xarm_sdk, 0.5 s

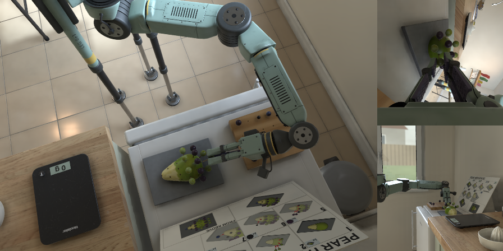R 742 -9 922, -43 -79 -44, -21 -39 90, 16. Base. Camera 861 -132 1699, -30 14 -94, 59 81 -6
arm.set_servo_cartesian([741.6, -9.0, 921.8, 116.1, -0.1, -28.8])
arm.set_gripper_position(110)
base.move(0.0, 0.0, 0.0)

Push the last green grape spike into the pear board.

arm.set_servo_cartesian([740.7, -12.7, 919.7, 116.2, -0.1, -28.8])
arm.set_gripper_position(82)
base.move(0.0, -0.1, 0.0)
